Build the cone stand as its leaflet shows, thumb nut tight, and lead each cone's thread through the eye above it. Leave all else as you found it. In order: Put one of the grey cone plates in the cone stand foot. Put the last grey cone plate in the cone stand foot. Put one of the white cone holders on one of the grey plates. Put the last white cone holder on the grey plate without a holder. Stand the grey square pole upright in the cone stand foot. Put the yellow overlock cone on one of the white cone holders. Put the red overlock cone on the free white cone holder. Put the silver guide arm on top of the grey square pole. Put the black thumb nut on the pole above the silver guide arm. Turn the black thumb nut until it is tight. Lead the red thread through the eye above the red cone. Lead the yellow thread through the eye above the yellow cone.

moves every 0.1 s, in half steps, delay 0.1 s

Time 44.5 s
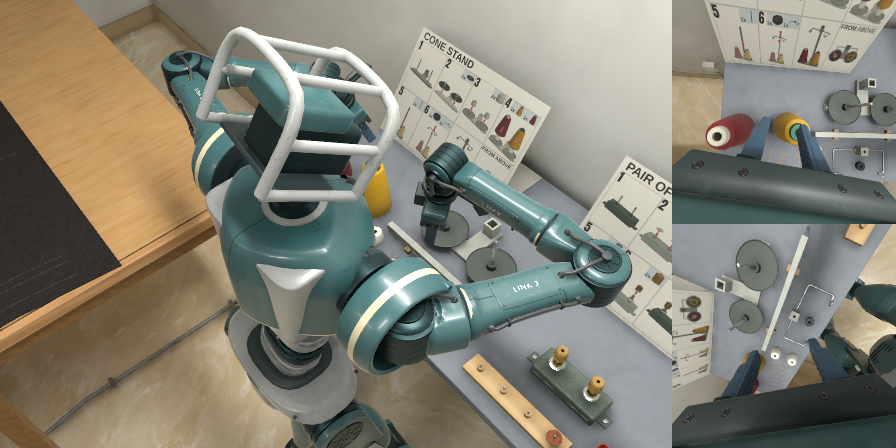C551 R529760456498598519463517409066e582711392 L499762530538591519546500411038e404713531

R422564549513562518500
R425562549511562519500
R425562549512562521500
R424564548512562521500
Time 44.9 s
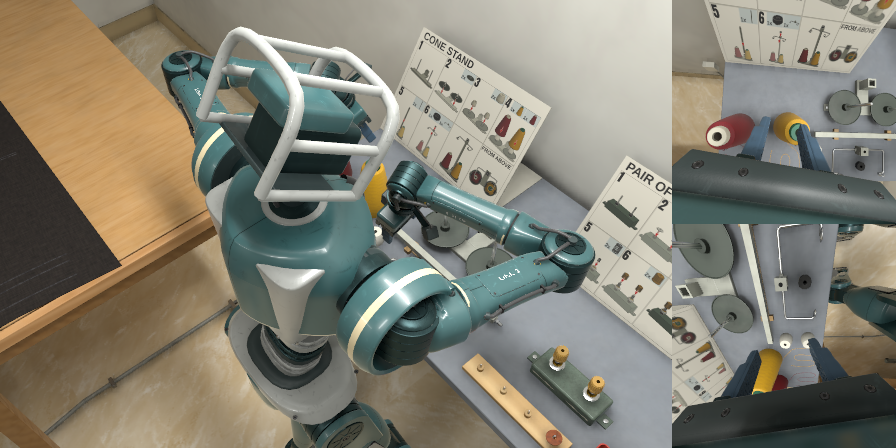C551 R512773466497596528425517436066e574724406 L499762530538591519546500411038e404713531

R424564548512562521500
R426564548512560521500
R432566545511556519500
R439568538510550517500
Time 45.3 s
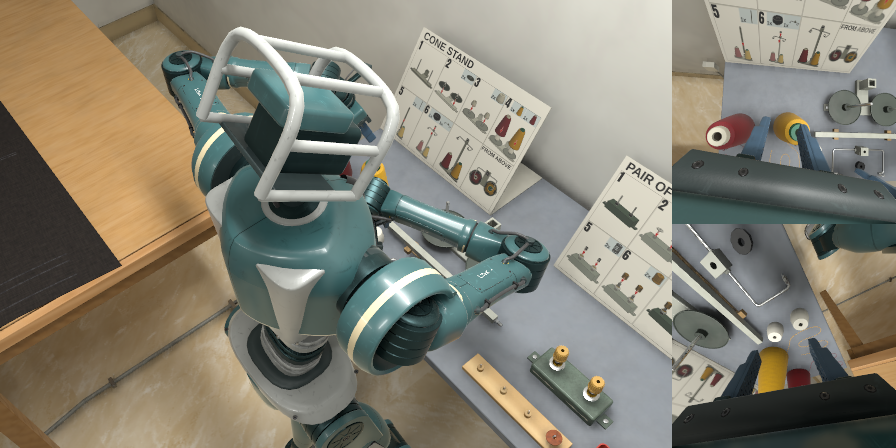C551 R496787476498593537403507476066e561740416 L499762530538591519546500411038e404713531

R461564525506532510500
R486554511
R501532502503502501500
hold
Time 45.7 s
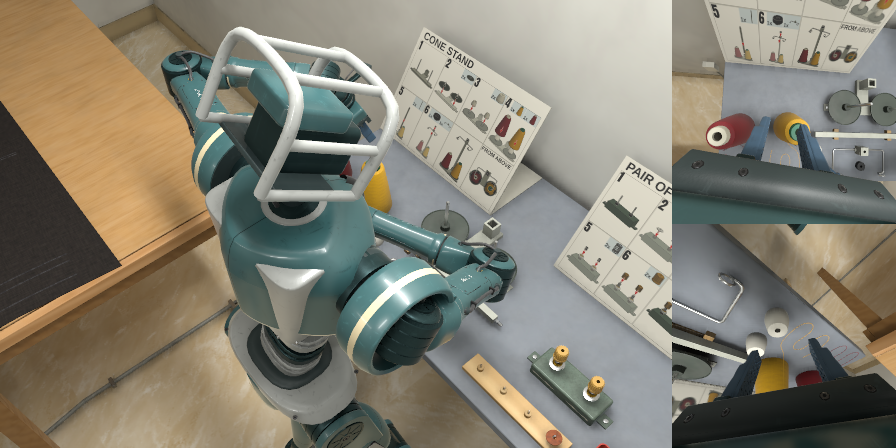C551 R487800482500591541400500500066e550751418 L499762530538591519546500411038e404713531

hold
hold
R503524501
R504548500
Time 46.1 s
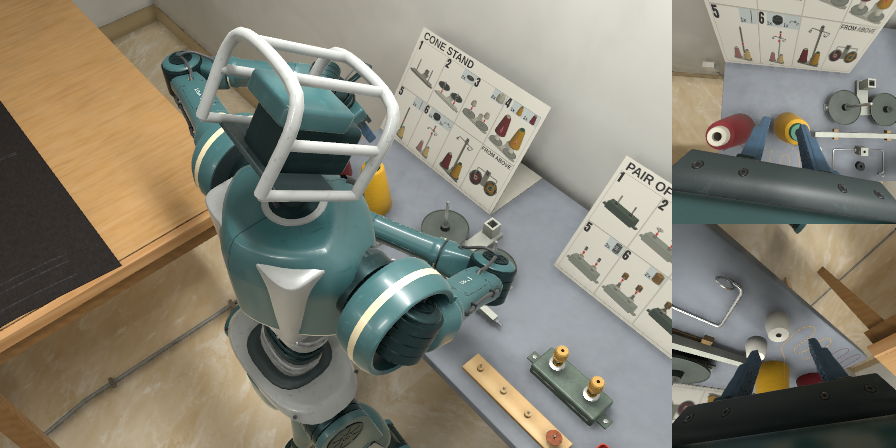C551 R488801482500591543400500500066e551751417 L499762530538591519546500411038e404713531

R506556499
R504548500
R503540501
R501528502
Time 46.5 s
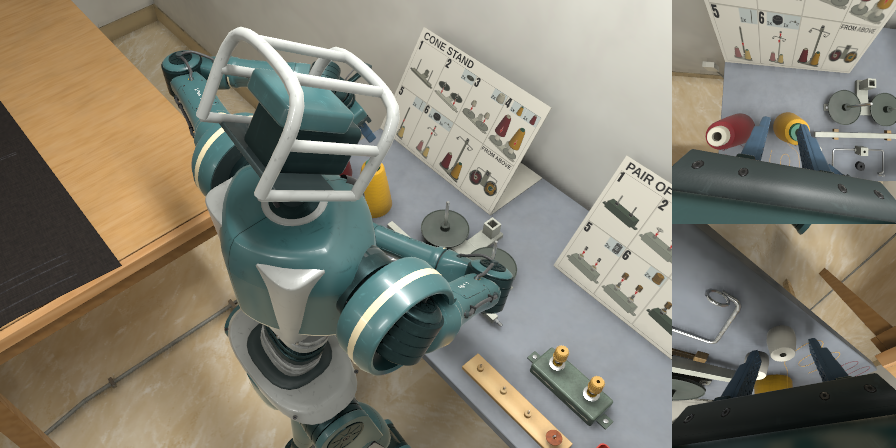C551 R488811482500591542400500500066e549755415 L499762530538591519546500411038e404713531

R502514499
hold
R500500500
R498500501500500500461
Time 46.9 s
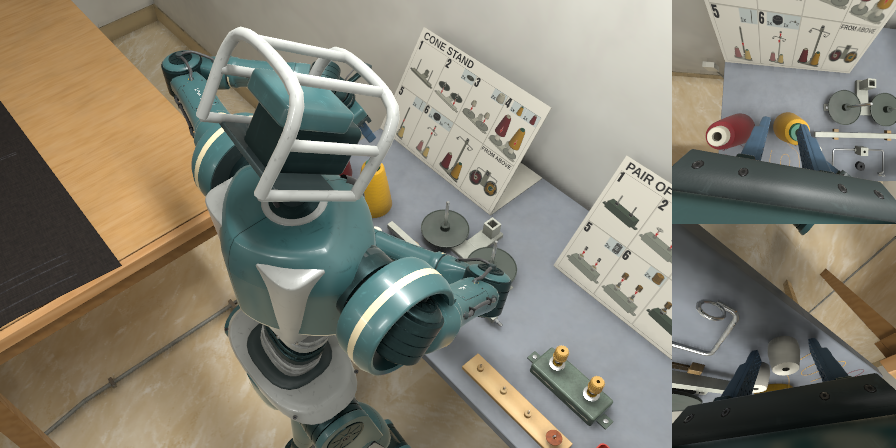C551 R489815482500591542400500500066e549756414 L499762530538591519546500411038e404713531

hold
R500500500
hold
hold
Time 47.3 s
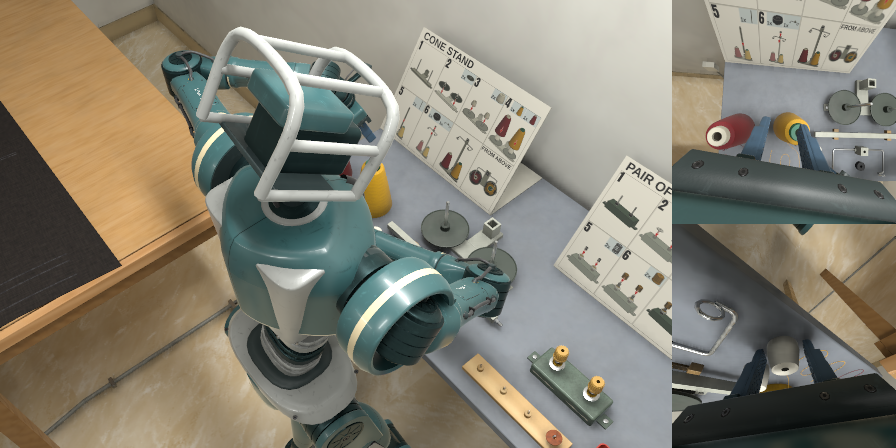C551 R488815482500591542400500500047e549756414 L499762530538591519546500411038e404713531

hold
hold
hold
R500474500
R502446499
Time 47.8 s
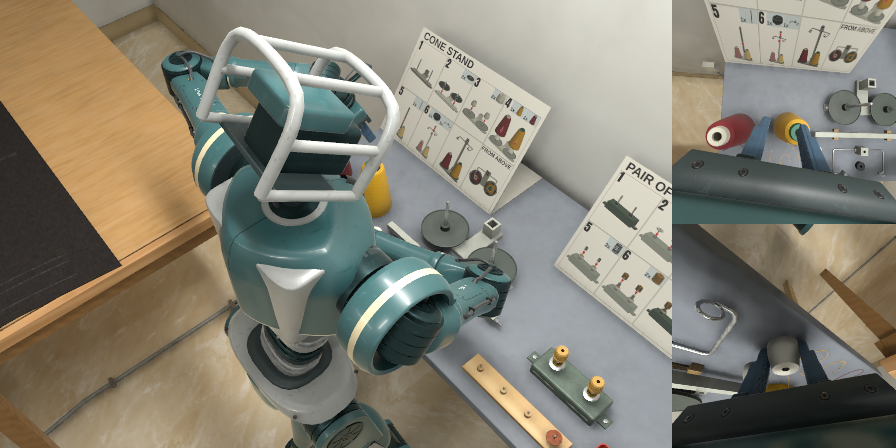C551 R489815482500591542400500500039e549756414 L499762530538591519546500411038e404713531

R510424497
R523418491
R551428484500502500500e550460487
R578448475500504500500
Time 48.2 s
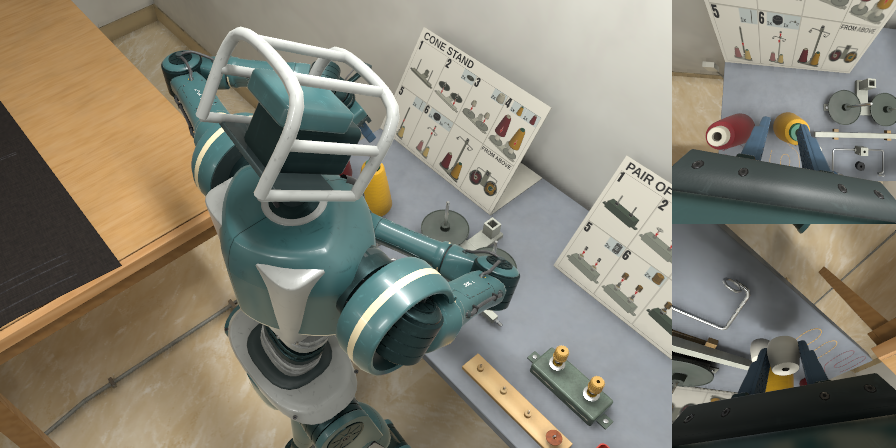C551 R491801481500590543400500500039e553751415 L499762530538591519546500411038e404713531

R595462469500506500500
R599470467
R600472469499504498500
R600472469499504498500
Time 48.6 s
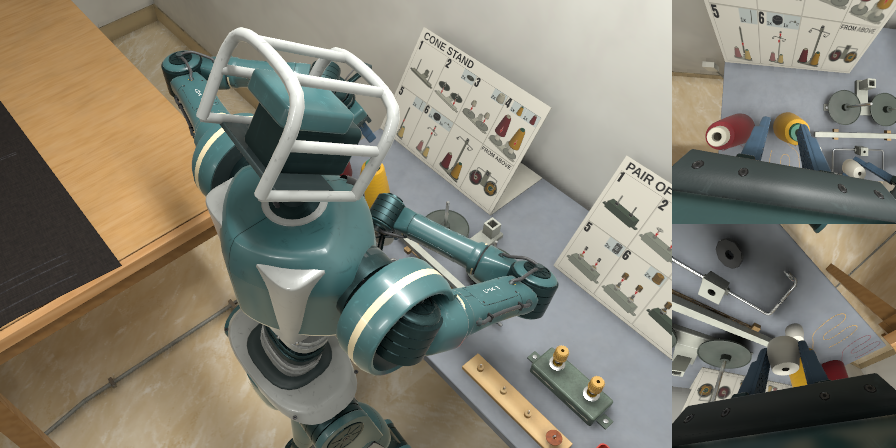C551 R509792475501590543400500503039e567744404 L499762530538591519546500411038e404713531

R599472467500506500500
R599472467
R599472467500504500500
R600472469500506500500e528456423
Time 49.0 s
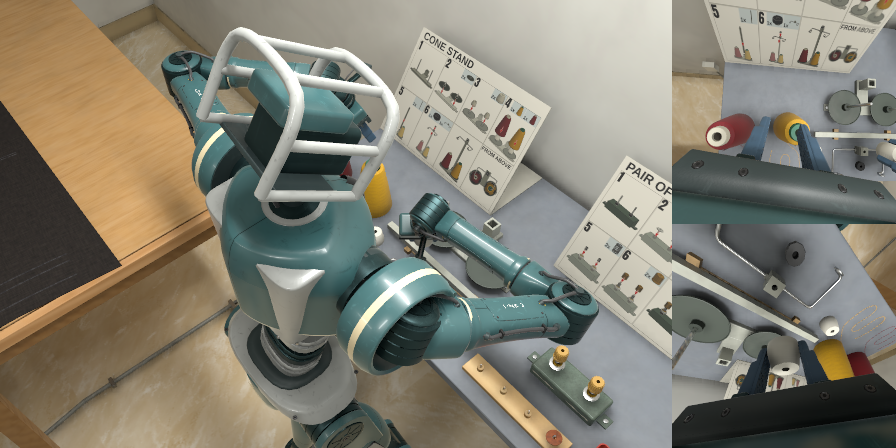C551 R530786468503590543400500506039e577737387 L499762530538591519546500411038e404713531

R595476469
R592482471499504498500
R586492472499504498500
R578500475500504500500
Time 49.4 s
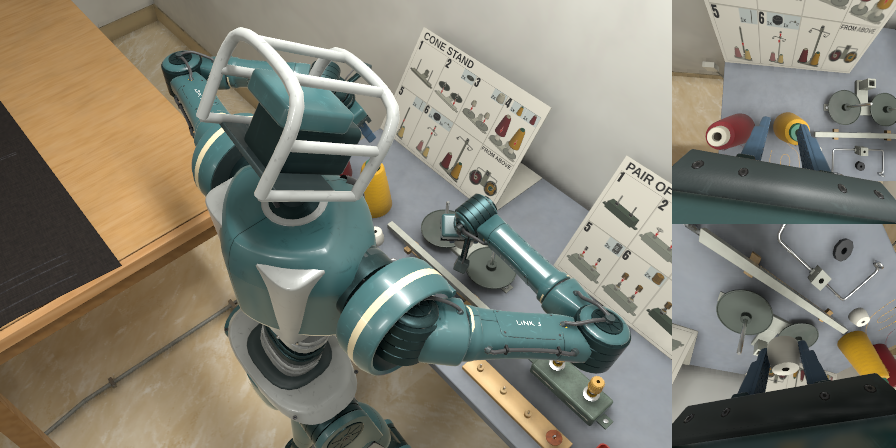C551 R551781461504590542400500509039e582729371 L499762530538591519546500411038e404713531

R564504478500504500500
R551504484
R530502492
hold
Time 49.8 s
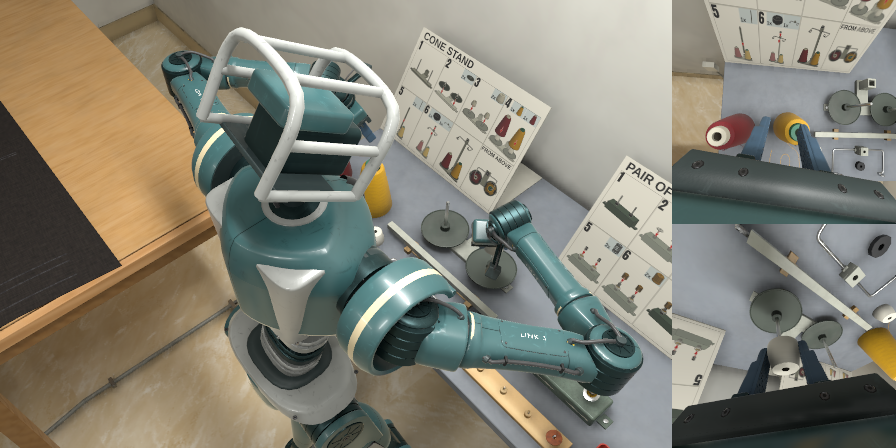C551 R565781457505591542401500512039e582726361 L499762530538591519546500411038e404713531

hold
hold
R500504516
R502506531
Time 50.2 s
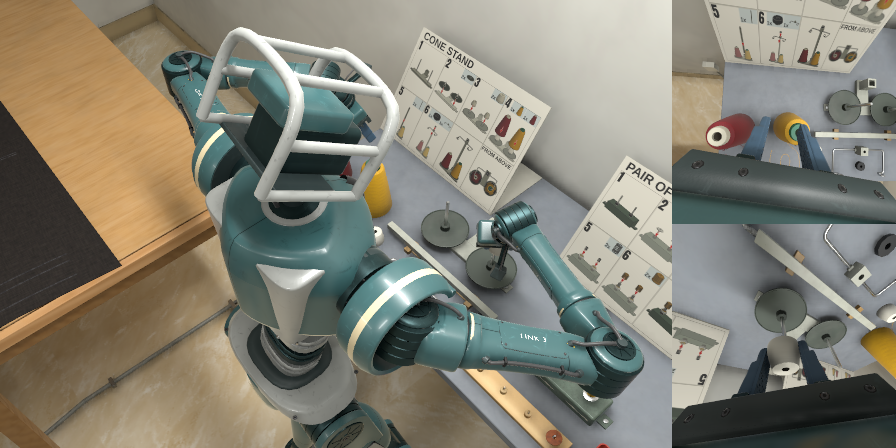C551 R566781457505591542401500512039e582726361 L499762530538591519546500411038e404713531

R503510536
R504510530
R503510517
R500506504
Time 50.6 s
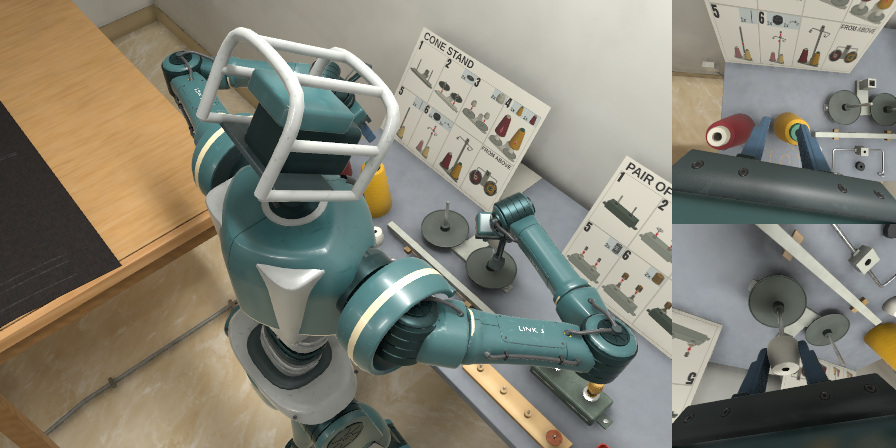C551 R567783463505591542401500512039e582728367 L499762530538591519546500411038e404713531

R499506498
R500510500
R500512500
R500510500
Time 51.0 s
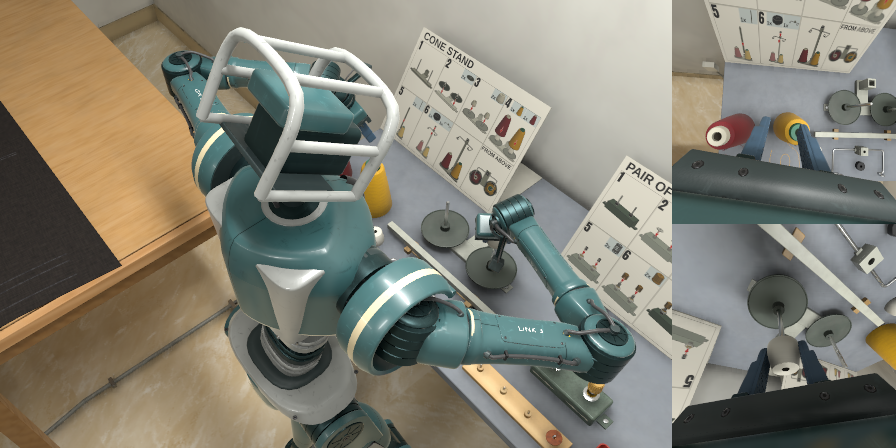C551 R567785463505591542401500512039e582729368 L499762530538591519546500411038e404713531

hold
hold
hold
R500520500
R500542500
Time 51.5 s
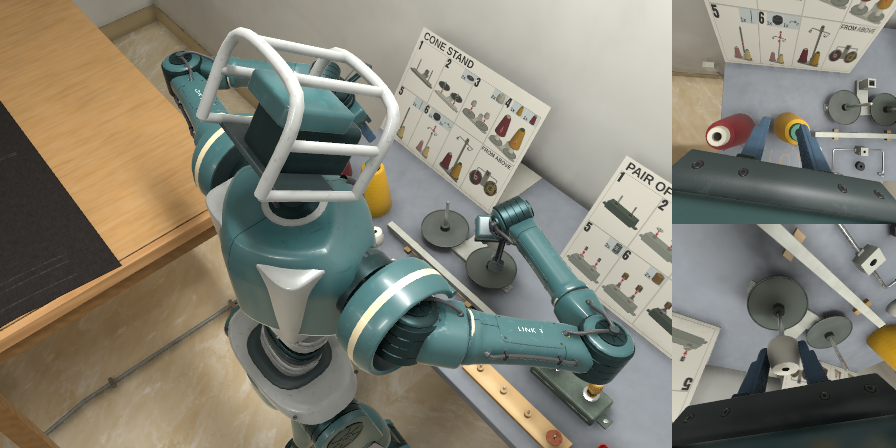C551 R567786463505591542401500512039e582729368 L499762530538591519546500411038e404713531

R500560500e493520504
R501564502
R500560500
R500550500
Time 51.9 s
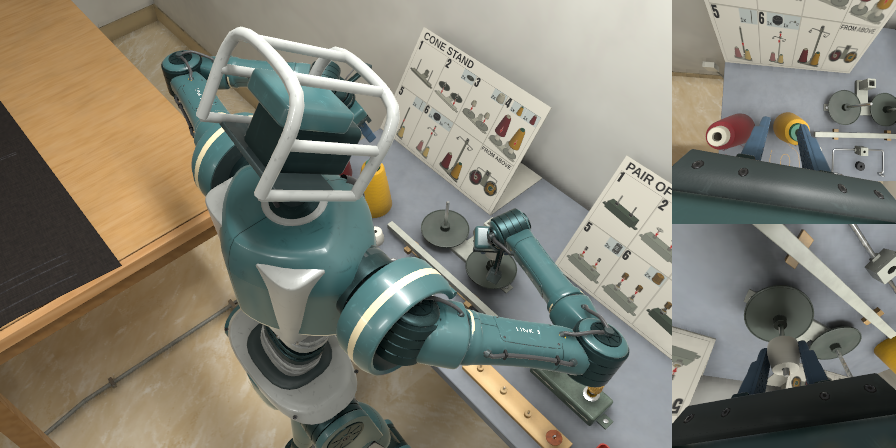C551 R567795463505591542401500512039e581733368 L499762530538591519546500411038e404713531

R500534500
R500522500
R500512500
hold
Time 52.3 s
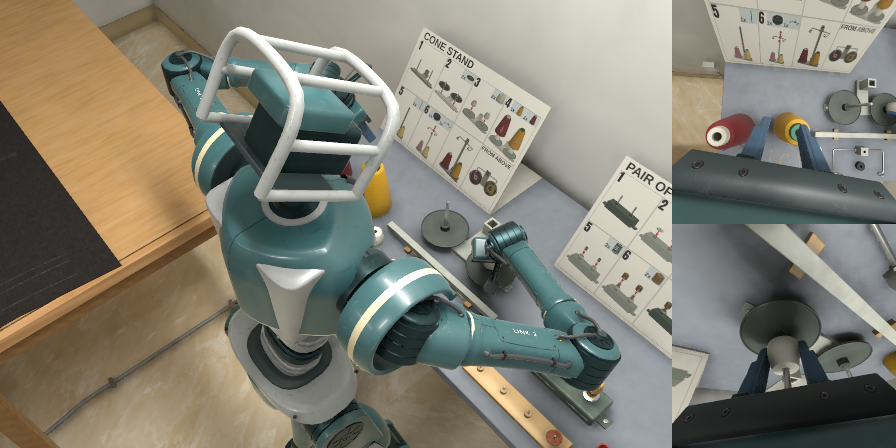C551 R567805463505591542401500512039e579737369 L499762530538591519546500411038e404713531

hold
hold
R500500500500502500521
hold
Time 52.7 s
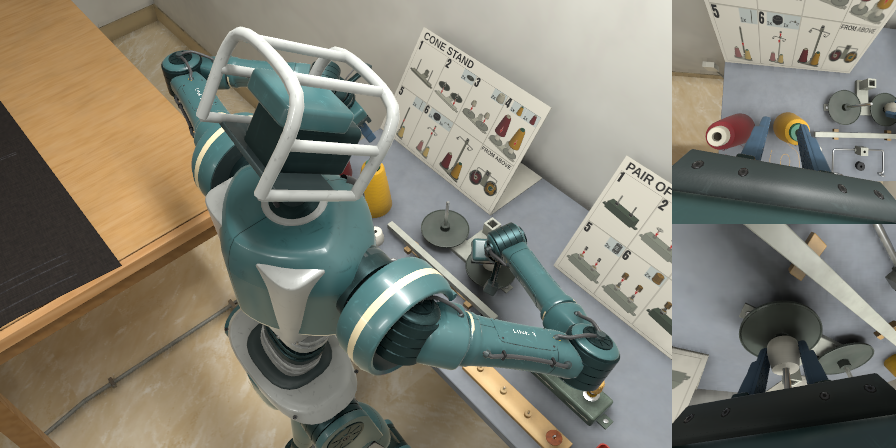C551 R567806463506591542401500512039e579738369 L499762530538591519546500411038e404713531

hold
hold
hold
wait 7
R501486497
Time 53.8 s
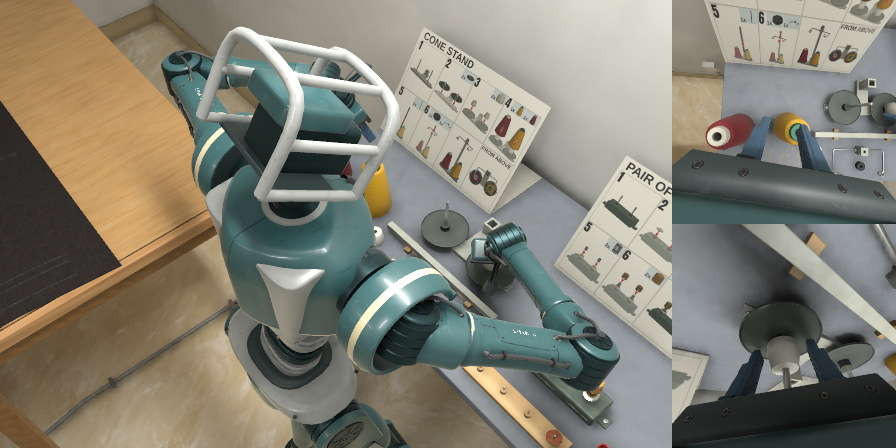C551 R567806463506591542401500513060e579738369 L499762530538591519546500411038e404713531

R499460491
R497432483
R496410477
R484400484498502501506e515452486
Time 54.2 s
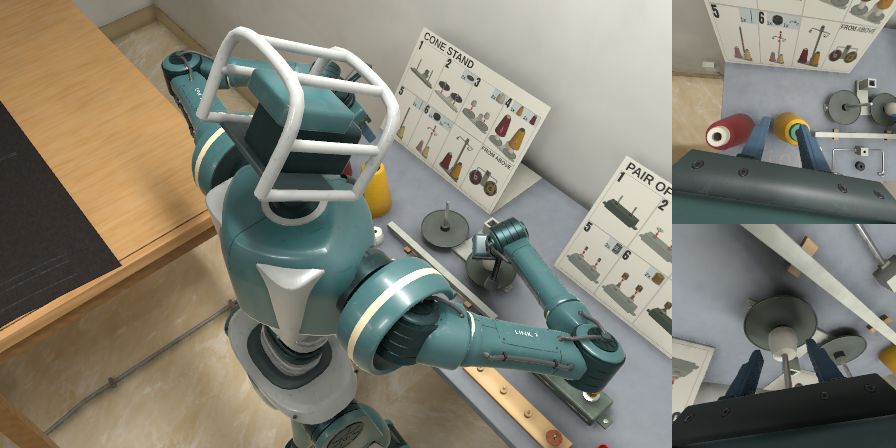C551 R567800462506591542401500513060e580734367 L499762530538591519546500411038e404713531

R463404501498506501500e514458515
R442416520498508501500e511470542
R429428533498512501500
R420444541500514500500
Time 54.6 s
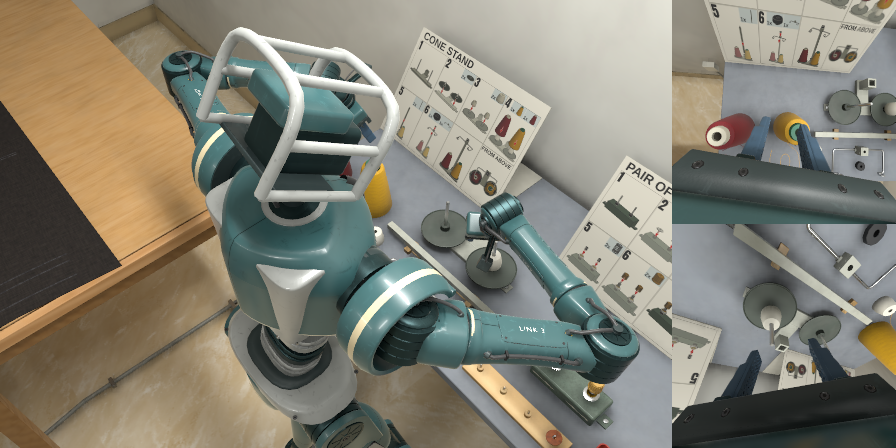C551 R560778461507591542401500517066e583726369 L499762530538591519546500411038e404713531

R412464548500514500500
R408486548500514500500
R407508551500514500500
R408526548501514502500
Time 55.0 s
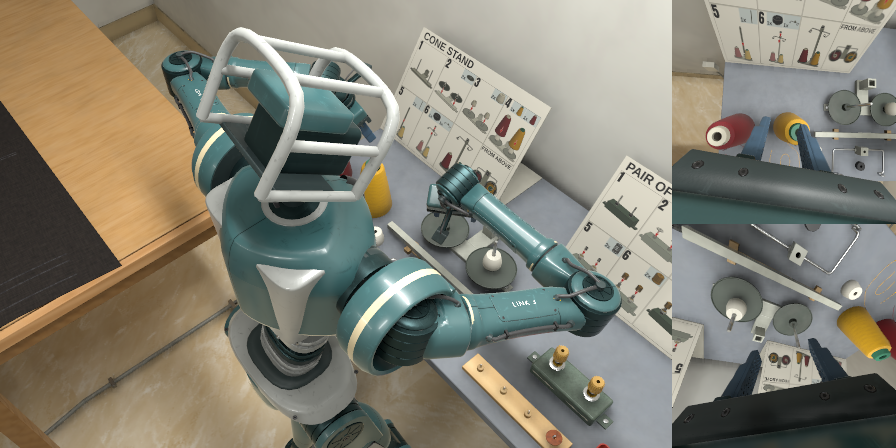C551 R542770471512591540404500527066e581726389 L499762530538591519546500411038e404713531

R408534548501514502500
R409536547500512500500
R409536547500512500500
R411540546500512500500
